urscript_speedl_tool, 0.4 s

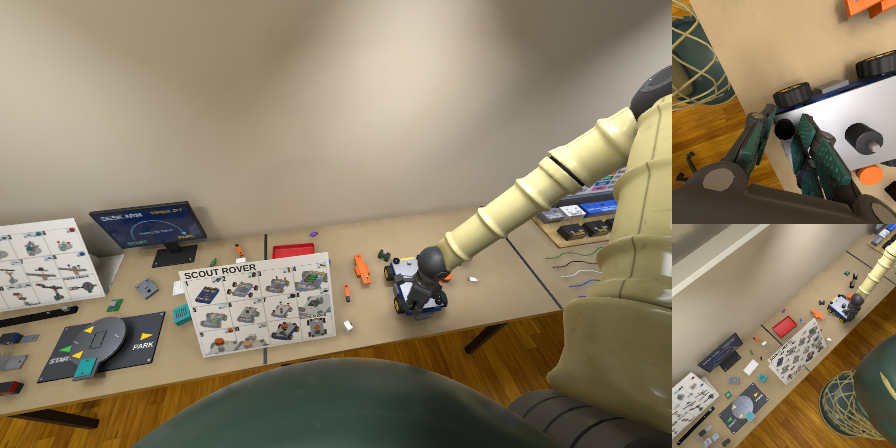R 249 805 391, -2 100 0, 46 0 89, 31. Base. Camera 1671, 0 74 68, 100 0 0

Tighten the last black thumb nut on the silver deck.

speedl(in_tool([0.000, 0.001, 0.001, 0.00, -0.01, 1.06]), a=5)
rq_move(222)
set_base([0.000, 0.000, 0.000])
